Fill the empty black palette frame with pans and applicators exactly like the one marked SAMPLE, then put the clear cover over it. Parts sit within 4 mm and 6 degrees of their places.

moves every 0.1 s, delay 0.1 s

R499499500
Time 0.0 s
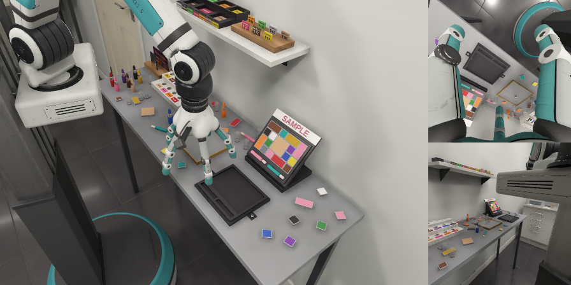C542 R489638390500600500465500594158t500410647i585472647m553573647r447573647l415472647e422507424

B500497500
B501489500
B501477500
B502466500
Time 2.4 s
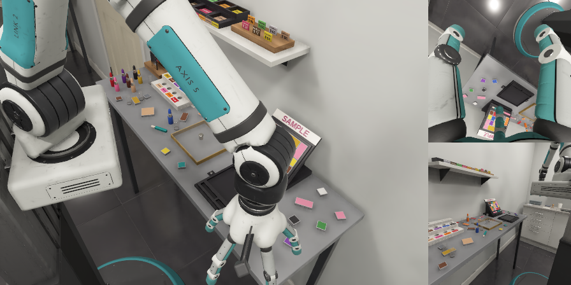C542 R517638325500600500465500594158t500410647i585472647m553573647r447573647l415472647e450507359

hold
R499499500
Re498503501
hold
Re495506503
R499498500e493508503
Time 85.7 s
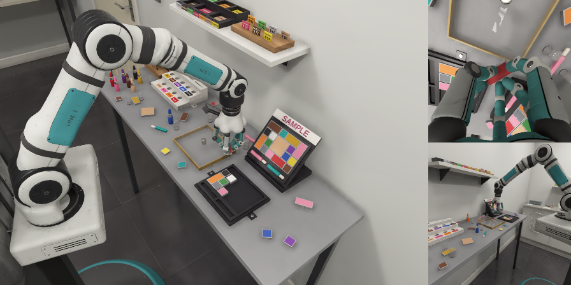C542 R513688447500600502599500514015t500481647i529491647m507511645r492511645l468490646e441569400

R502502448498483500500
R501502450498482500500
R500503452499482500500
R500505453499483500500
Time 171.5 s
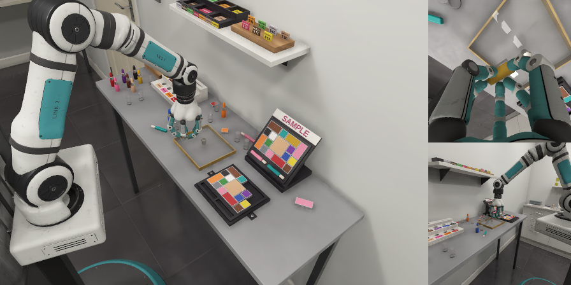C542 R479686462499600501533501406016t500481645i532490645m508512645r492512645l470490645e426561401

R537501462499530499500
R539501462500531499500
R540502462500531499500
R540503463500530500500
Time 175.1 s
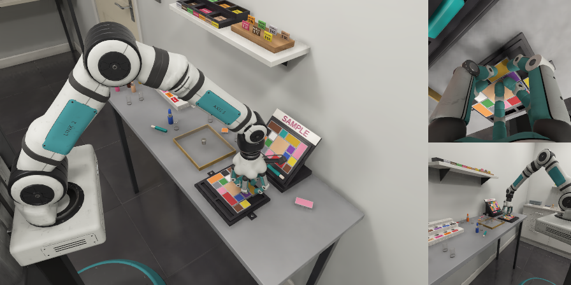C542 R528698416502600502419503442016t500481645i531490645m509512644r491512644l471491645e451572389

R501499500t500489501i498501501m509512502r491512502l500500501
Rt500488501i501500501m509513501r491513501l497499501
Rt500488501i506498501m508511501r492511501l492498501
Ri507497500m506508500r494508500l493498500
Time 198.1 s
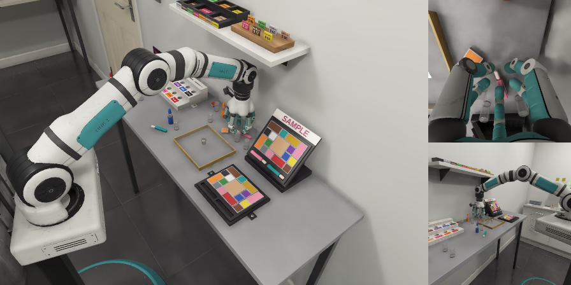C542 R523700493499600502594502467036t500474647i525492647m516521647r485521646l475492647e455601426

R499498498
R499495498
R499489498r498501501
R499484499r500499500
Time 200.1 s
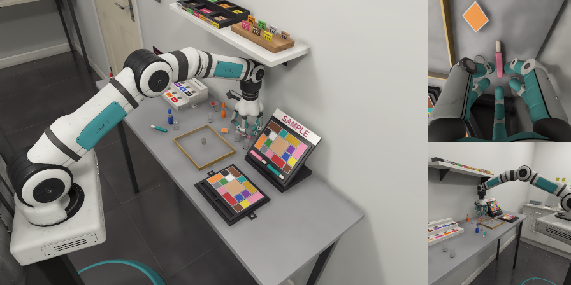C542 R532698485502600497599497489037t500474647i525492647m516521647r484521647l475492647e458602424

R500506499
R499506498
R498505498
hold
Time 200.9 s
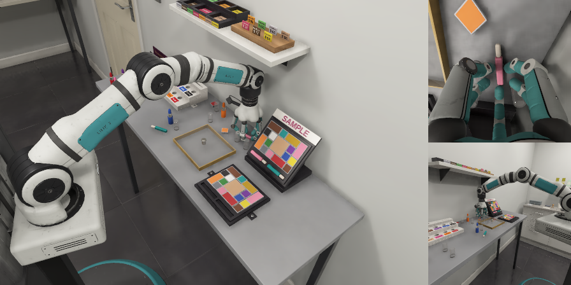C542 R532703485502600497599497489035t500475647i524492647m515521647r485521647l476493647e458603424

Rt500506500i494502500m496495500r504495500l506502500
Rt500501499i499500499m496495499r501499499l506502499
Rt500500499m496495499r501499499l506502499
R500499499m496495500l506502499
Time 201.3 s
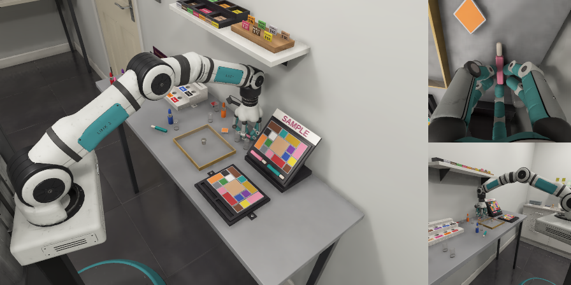C542 R532703485502600497599497489025t500479647i521494647m511515647r487518648l483495647e458603424

Rm497496500l505501500
Rm497496500l505501500
R500499498m500499499l505501500
Rt500502499i497500499m498497498r502497498l503501498
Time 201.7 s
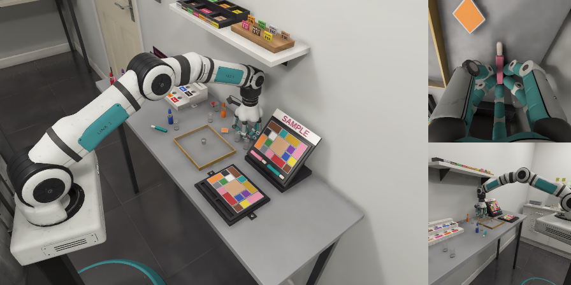C542 R532703485503600497599497489022t500478647i522494647m508511647r487517647l488496647e458604424

Rt500505498i492502497m495493495r505493496l507503495
Rt500506497i492502496m494493495r505493496
R499499499t500505498
Ri495500498m493495496r503496498l506504496
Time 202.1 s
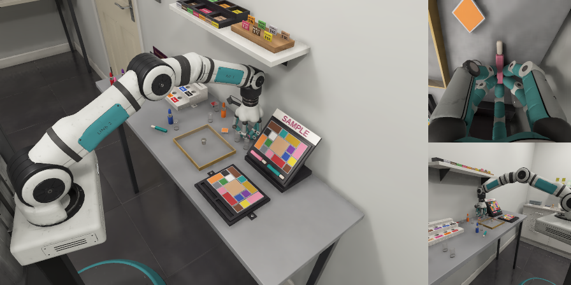C542 R532703485502600497599497489018t500481645i519496645m509509646r489514645l490495646e458604424

R499499499i495498498l506505496
R499499499
hold
hold
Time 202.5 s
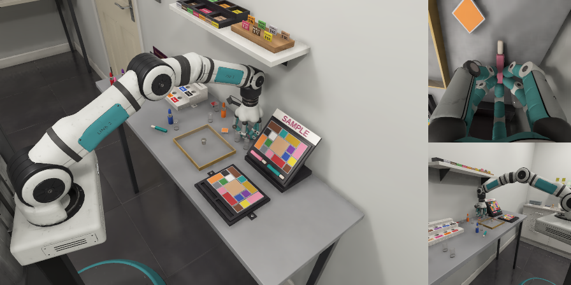C542 R532703485502600497599497489017t500481646i519496645m509510646r489514646l490495646e458604424

R499492498
R499484498
R498477497
R496475495i495497498r504496497l505506496
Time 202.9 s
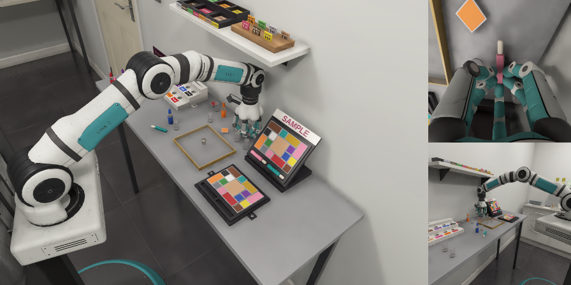C542 R532699485503600497599497489017t500481646i519496645m509510646r489514646l490495646e457601423

R491478486500502500500
R483485475500504500500
R476487464500506500500
R470488457500507500500i495496498m492495496
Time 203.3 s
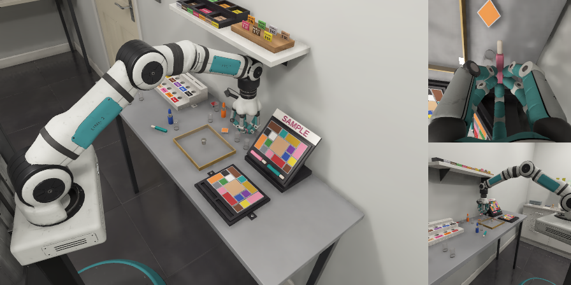C542 R527691477503600497599497485017t500481646i519495645m509509646r489514645l490496646e451586416

R468490456500507500500
R469492456500507500500
R476495453500506500500
R483497449500505501500
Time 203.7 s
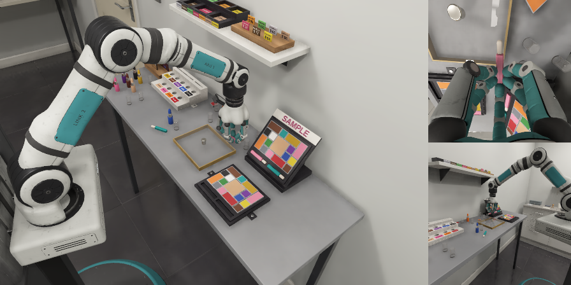C542 R514687457503600497597496474017t500481646i519495645m509509646r489514645l490495646e441571404

R491497446500504501500
R496497446500502501500
R499498446500501501500
R502500446501501501500m491495495r503496498l504506497
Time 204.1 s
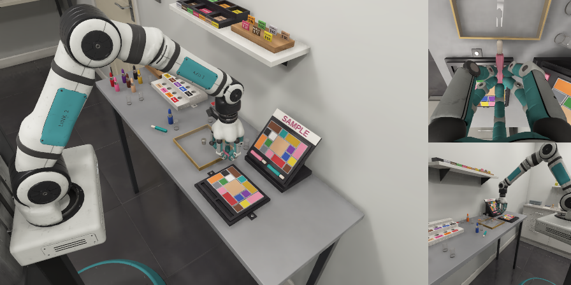C542 R511686434502600498595497470017t500481646i519495645m509509646r489514645l490495646e437564393

R502502446501501501500
R501503446500501501500
R501504446500502501500
R502505445
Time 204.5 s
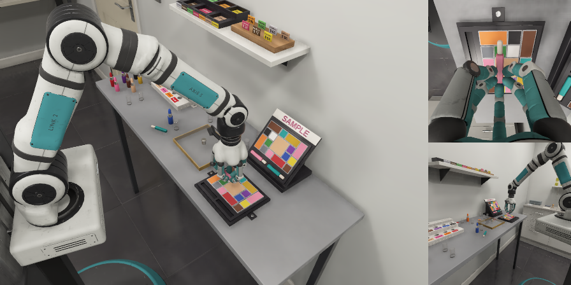C542 R512688410500600499595499468017t500481646i519495645m508509646r489514646l489496646e436561383

R502508446500501500500
R501511448500501500500
R500511455500502500500
R499510463
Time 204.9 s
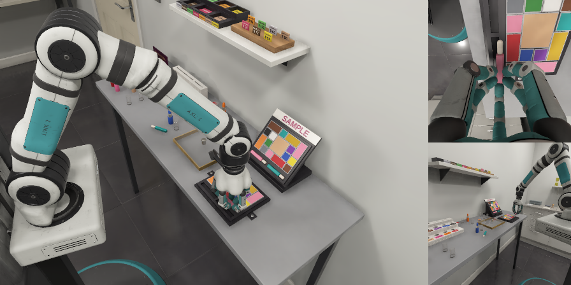C542 R513692387500600501594500466017t500481646i519495645m508510646r489514646l489496646e438561376

R500507475
R500504486
R499502494
hold
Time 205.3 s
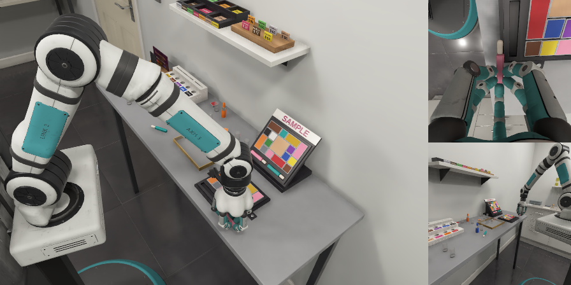C542 R513695378500600500594500465017t500481646i519495645m508510646r489514646l489496646e439562373

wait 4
R499499500
hold
hold
hold
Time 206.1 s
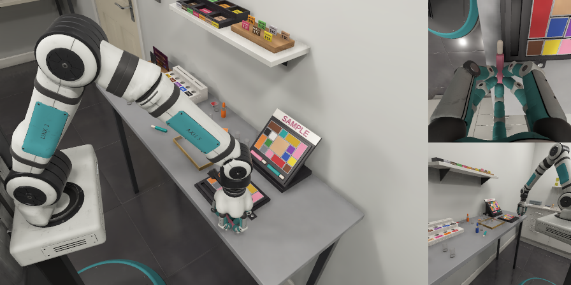C542 R513695378500600500594500465017t500481646i519495645m508510646r489514646l489496646e439562374

R500504500498500499500
R499509501496500498500
R499511501
R499510501
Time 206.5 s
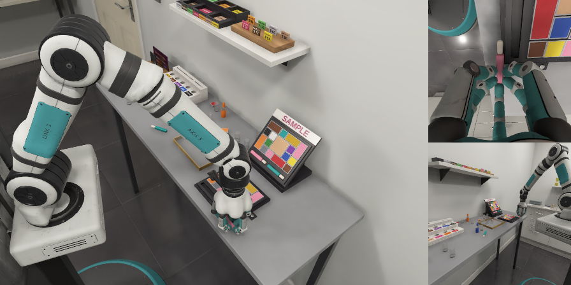C542 R513698378502600496594497465017t500481646i519495645m508510646r489514646l489496646e441563375

R500506501
R501502502
R501500501
Ri497498499m494496496r503498498l503505497
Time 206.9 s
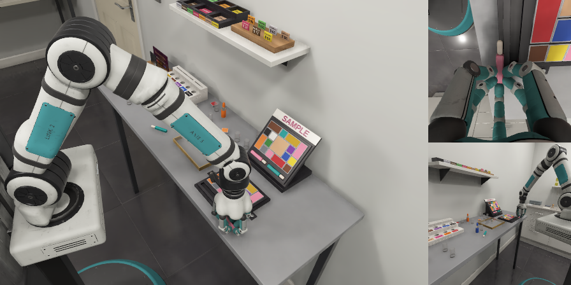C542 R513700379502600496594497465017t500481646i519495645m508510646r489514646l489496646e442564375

Rt500501499i499499500m498499499r501499499l501501499
Rt500499500i501500500m500501500r499500500l500499500
Rr499500500l499500500
Rt500499500i501499500m500501500r499501500l499500500
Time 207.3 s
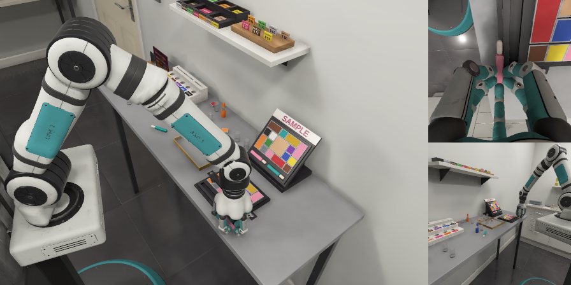C542 R513700379502600497594497465020t500480646i519496645m509510647r488515646l489495646e442564375

R499500500t500499500i502499500m500501500l498500500
Rt500497500i504498501m501503500r498503500l497499500
Rt500496500i505497501m502504499l497499500
Rt500496500i506497501m501502500r499502500
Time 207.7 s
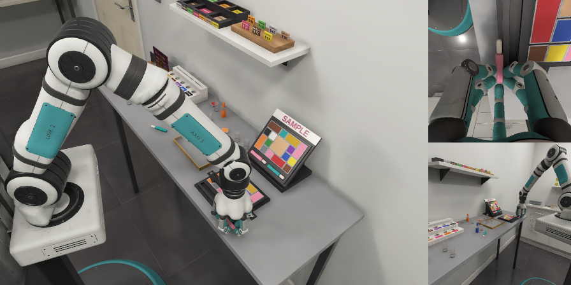C542 R514700379502600497594497465025t500477646i520496644m510513646r487517646l486494646e442564375

Ri506496502m501501500
Ri507496502m501501500l498500500
R498499498t500497500i512494503m504507500r498504500l492498500
R497499497t500499501i512493504r498503501l491498501
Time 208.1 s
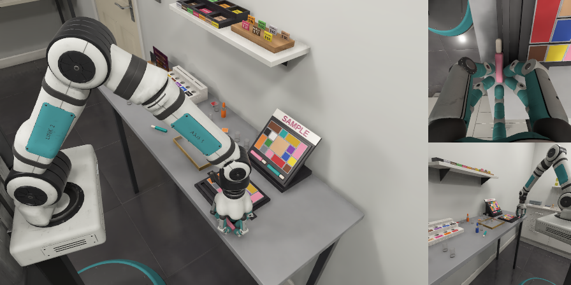C542 R513700379502600497594497465029t500474646i523494644m512515646r486518646l483494646e442564375

R495499497t500496501i516491504m506509501r497505501l489497501
R494499497t500493501i519490504m506509501r495507501l489497501
R494498497t500493500i521488503r495507500l491498500
R495497498i519489503m503505500
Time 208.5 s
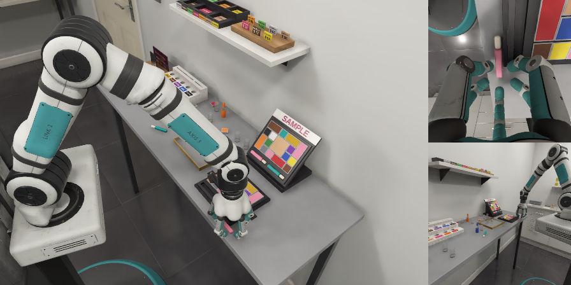C542 R512699378502600497594497465047t500467647i536488646m518525647r482525646l471490647e440563374

R498490500
R501482501
R501482501i493504500
R500488500i487507499
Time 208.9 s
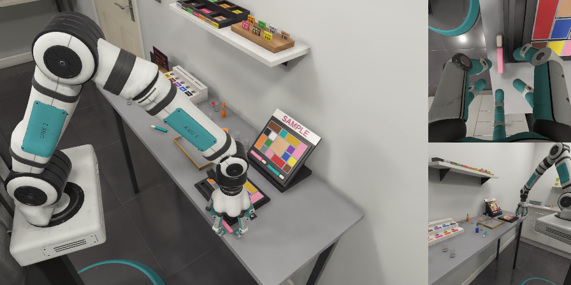C542 R512693378502600497594497465052t500466647i548482648m520527647r480528646l468490647e437561374

R500494500i487507499
Ri490504499
Ri494502499
R499499499
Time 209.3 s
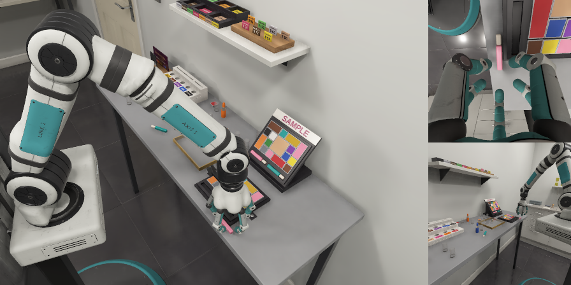C542 R512692378502600496594497465052t500466647i534489647m520527647r480528646l468490647e436560374

Rt500502500i498501500m499498500r501499500l502500500
R501500496502499501500t500505500i496502500m497495500r503497500l505502500
R504502493504498502500t500508500i493503500r505494500l505502500
R504507491504498502500t500505500i490503500m496495500r506492501l505502500
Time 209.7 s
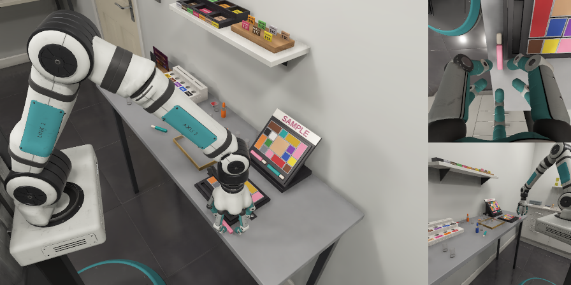C542 R513693377500600499594500466045t500470647i530490647m518524647r482525646l471491647e438561373

R503512492503498502500t500505500i495502500m496495500r502496500l505501500
R502514495502499501500t500504500i495502500r503496500l505501500
R500515498t500504499i496501498m497496498r502497498l505501498
R498512499t500501500i498500500m499498500r501499500l502501500
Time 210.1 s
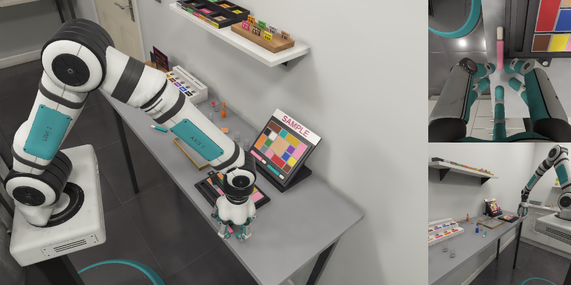C542 R514699375498600502595503468032t500476646i523493647m514519647r486520646l477492647e443564372

R499510500t500501499i498500499m498497499r501498499l502501499
R499507499t500504499i494502498m496494498r504495498l506502498
R499504499t500501500i499500500m499499500r500499500l501500500
Rt500503499i496502498m498497498r502497498l504501498
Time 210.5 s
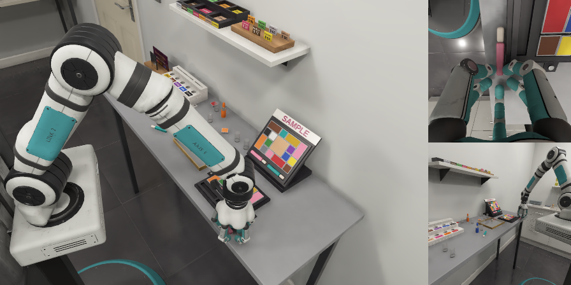C542 R514702375498600502595503468024t500479646i519494645m511515645r488516645l481494645e445565372

Rt500498501i503499501m502504501r498502501l497499501
Rm500500501r500501501l499500501
R500501500m499499502r501499502l501500502
Ri502499501m498497501
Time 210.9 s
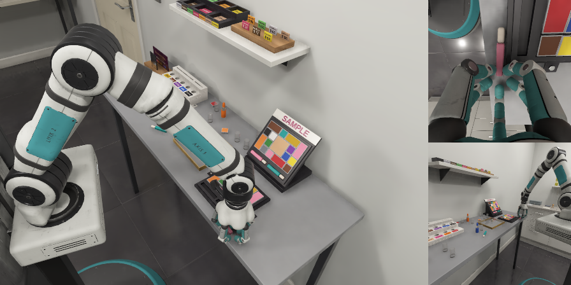C542 R514703375498600502595502468027t500477646i522493646m512516647r487517646l480493646e445566372

R499500499m497496500r502497500l504501500
Rm497495500r503496500l505502500
Rm497495500r503496500l505502500
Rm497495500r503496500l505502500
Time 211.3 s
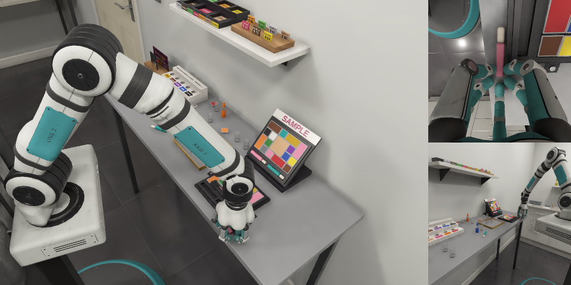C542 R514703375498600502595502468020t500477646i522493646m509512647r490513647l484495647e445566372

Rm496495499r503496500l505502500
R499500499m496495499r503496500l506502500
Rm496494501r503496499l506502499
Rm496495502r504495499l506502500
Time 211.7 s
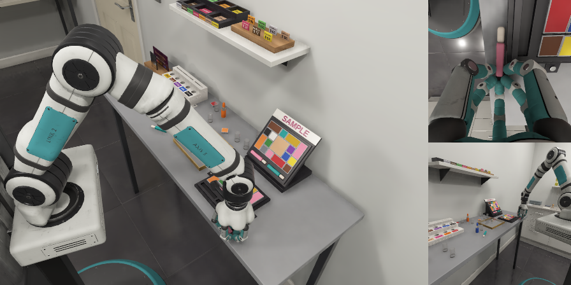C542 R514703375498600502595502468014t500477647i523493646m506507648r493510647l490496648e445566372

Rr504494500l507503501
Rr505494501
Rt500502500i498500500m496497498r506493500l507503499
Rt500505498i493502498m492493495r506492493l510504494
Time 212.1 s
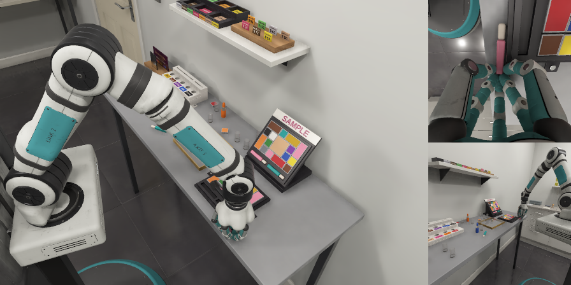C542 R514702374499600502595502468010t500477647i522493646m506503650r494508651l493495650e445565372

Rt500506498i492503497m490491494r507491491l511506493
R499502500t500506498i493502497l511507494
R502500496
R505499493
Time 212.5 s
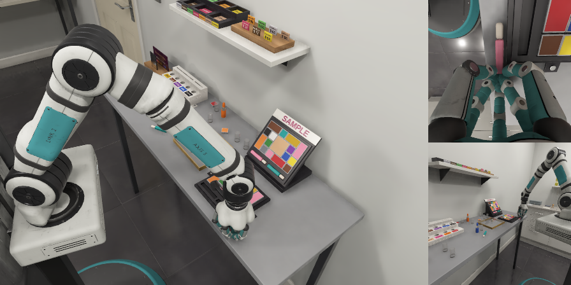C542 R514703374498600502595502468007t500480646i519495645m505500649r495507648l496494650e446566372

R505499491
R504499490i496499498m491495495r505493495l509508495
R505500490t500503499i497499499m492496496r505494496l508507496
R505500490
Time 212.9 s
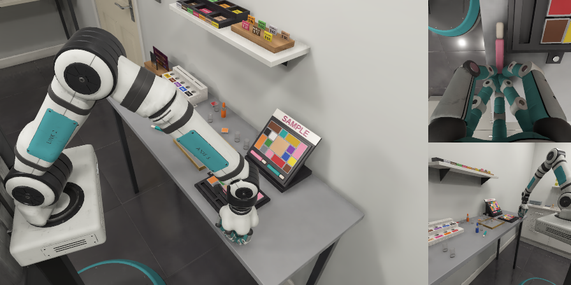C542 R517703370498600503595502468006t500480646i519495645m505500649r495507648l495494650e447567370

R503500494
R501501498m494497497r504495496l506506496
Rt500501499i499500499m498499499r501498499l502502499
Rt500499500i501500500m500501500r499500500l499500500
Rm500501500r499501500l498500500
Rt500499500m502504501l497500498
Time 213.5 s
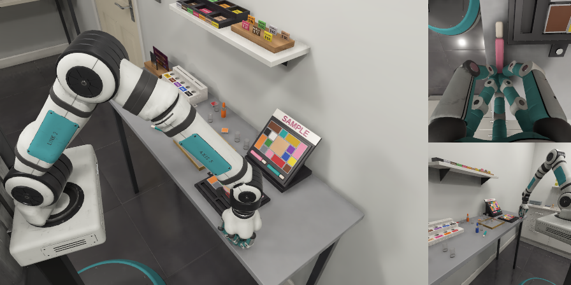C542 R518703369498600502595502468009t500479646i521494646m506500649r494508648l496493650e448567369

Rt500499500i501499500m503506501r500501500l493499500
Rt500497500i503499500m504507500r499502500l493499498
Rt500493500i507497500m504509497r496506499l488499496
Rt500491500i509496500m508517497r493510499l485499496
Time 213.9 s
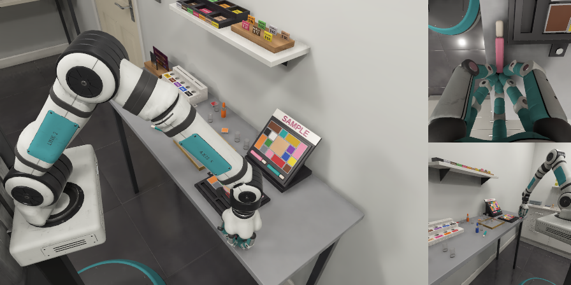C542 R518703369498600502595502468013t500477647i522494646m507502648r493509648l491493648e448567369

Rt500494500i507497501m508519497r492511499l485499498
Rt500499500i503498501m506513500l489499501
Rt500502500i500500501r497504500l495499502
Rt500503500i498500500l499500501
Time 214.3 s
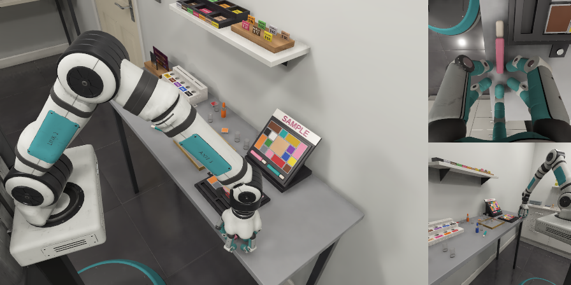C542 R518703369498600502595502468036t500470647i530490647m515520645r486519646l476492646e448567369

Rt500503500i497501500m500500501
Rt500503500i497501500
Ri497501500
R499498499i497501500
R499495499t500501500i497501500
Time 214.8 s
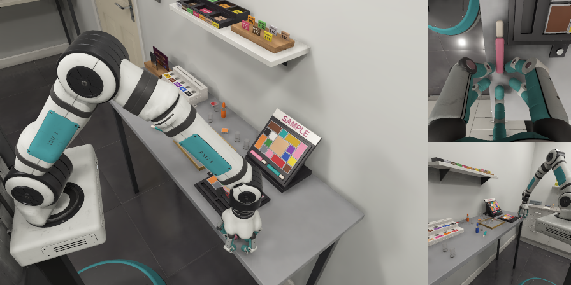C542 R518703369498600502595502468034t500474647i526492647m515520647r485520647l476492646e448567369

R499492500t500498500i501500500m501502500r498502500l498499500
R498486503t500496500i504499500m503504500r497504500l495499500
R496482506499500499500i504499500
R494483508498500499500t500497500l497499500
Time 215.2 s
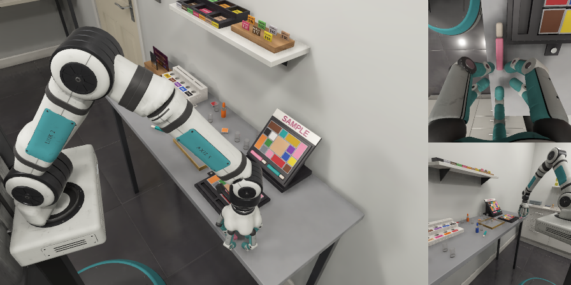C542 R517697370499600502595501468041t500471647i527491647m517523647r483523646l473491646e444565370

R493487508498500499500
R495491505
R497494503
hold
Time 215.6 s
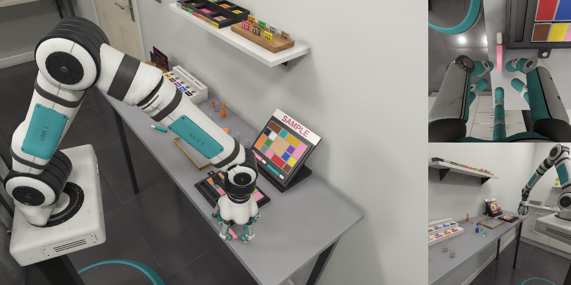C542 R515693373500600500595500468044t500470647i528491647m518524647r482524647l472491646e440562372

hold
R499499499
hold
R499501499t500502500i498500500m499499500r501499500l501501500
R499509499t500501500
R499517499t500504499i494502498m496495498r504495498l506502498
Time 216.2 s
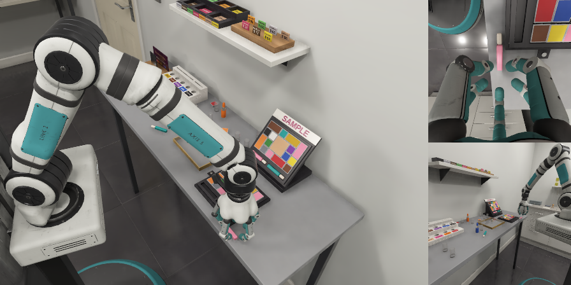C542 R515694373500600500595500468043t500471647i528491647m518524647r483524647l472491646e441563372

R499517499500500499500t500501500i499501500m499499500r501499500l501500500
R498514499i499501500m499499500
R498510500t500503499i496501499m497496499r502497499l504501499
R500506500t500501500i500500501m500500501r500500501l500500501
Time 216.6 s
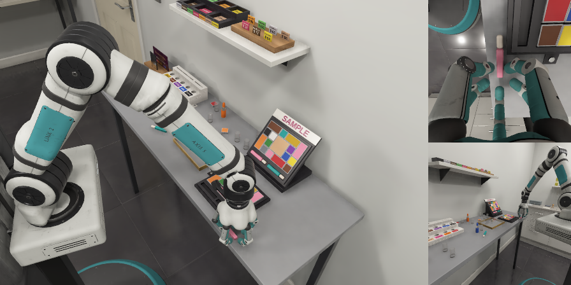C542 R515701372500600500595500468038t500472646i525492646m516522646r484522646l474492646e445565372

Rt500502499i498501499m499498499r501498499l502501499
R500500499t500499501i502499501m501502501r499501501l499500501
Rt500500501i499500500m499499500r501499500l500500501
Rt500503501i497501501m498497501r502497501l503501501
Rt500505500i496501500l504501500
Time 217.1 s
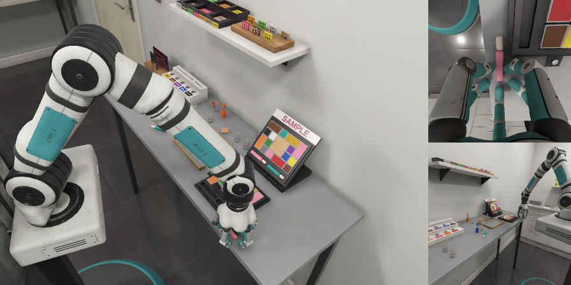C542 R515703372501600500595499468035t500474647i524492646m515520646r485520646l475492647e445565372

Rt500505500i495502500m497496500r503496500l505502500
Rt500505500i495502500m497495500r503496500l505502500
Rt500500499i499500500m497495500r503496500l505501500
Rt500499500m497496500r503496500l505501500
